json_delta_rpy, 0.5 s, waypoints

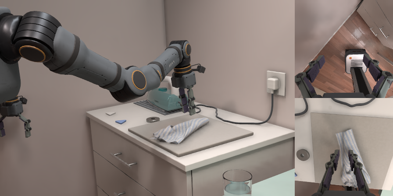R 615 -483 931, 15 -8 -99, -66 -75 -4, 28. L 532 216 833, 0 0 -100, 0 -100 0, 106. Camera -759 -712 1312, 94 26 -23, 25 -96 -7

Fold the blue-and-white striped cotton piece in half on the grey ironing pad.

{"right": {"position": {"x": -20.3, "y": 11.4, "z": -44.1}, "rotation": {"roll": -1.2, "pitch": 2.6, "yaw": -0.3}}, "left": {"position": {"x": -0.1, "y": -0.1, "z": 0.1}, "rotation": {"roll": 0.0, "pitch": -0.1, "yaw": 0.0}}}
